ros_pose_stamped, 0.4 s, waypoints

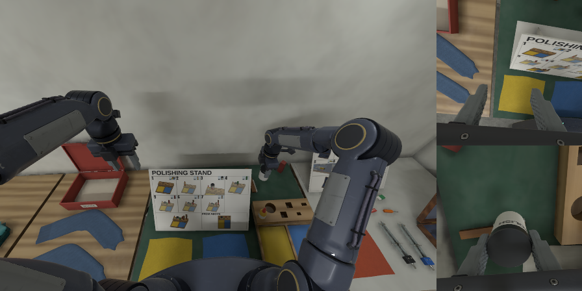R 527 -269 148, 0 0 -100, -100 -1 0, 50. L 410 266 382, 0 0 -100, 0 -100 0, 55. Base. Camera 55 -6 813, 70 -5 -71, -7 -100 0
right_pose: {position: {x: 0.5266, y: -0.2687, z: 0.1478}, orientation: {x: -0.711, y: 0.703, z: 0.001, w: 0.000}}
right_gripper: {position: 0.0496}
left_pose: {position: {x: 0.4102, y: 0.2661, z: 0.3825}, orientation: {x: -1.000, y: 0.000, z: 0.000, w: 0.000}}
left_gripper: {position: 0.0555}
base: {forward: 0.0000, left: 0.0000, turn_left: 0.000}

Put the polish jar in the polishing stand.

right_pose: {position: {x: 0.3861, y: -0.2766, z: 0.1180}, orientation: {x: -0.711, y: 0.703, z: 0.001, w: 0.000}}
right_gripper: {position: 0.0456}
left_pose: {position: {x: 0.4096, y: 0.2663, z: 0.3827}, orientation: {x: -1.000, y: 0.000, z: 0.000, w: 0.000}}
base: {forward: 0.0000, left: 0.0001, turn_left: 0.000}
